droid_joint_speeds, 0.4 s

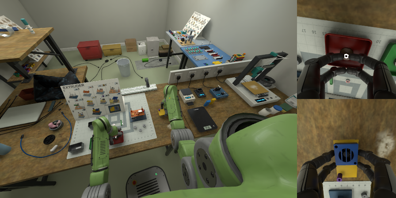R joints 13 -2 46 58 135 127 -54, 514 -301 43, 0 0 -100, -100 7 0, 54, tips 18 -35 146, 18 35 146, -18 35 146, -18 -35 146. L joints -7 -15 28 93 141 124 57, 440 134 18, 11 -8 -99, -3 100 -8, 8, tips 18 11 131, 18 -13 131, -18 -8 130, -18 8 130. Torso joints 847. Base. Camera 106 -23 789, 60 -18 -78, -29 -96 0

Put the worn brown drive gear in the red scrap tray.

[0.00, 0.00, 0.00, 0.00, 0.00, 0.00, 0.00, 0.69, 0.000, 0.000, 0.000, 0.000, 0.000, 0.000, 0.000, 0.000, 0.000, 0.000, 0.000, 0.000, 0.00, 0.00, 0.00, 0.00, 0.00, 0.00, 0.00, 0.85, 0.000, 0.012, 0.000, 0.000, -0.006, 0.000, 0.000, -0.020, 0.003, 0.000, 0.020, 0.003, 0.000, 0.000, 0.000, 0.000]
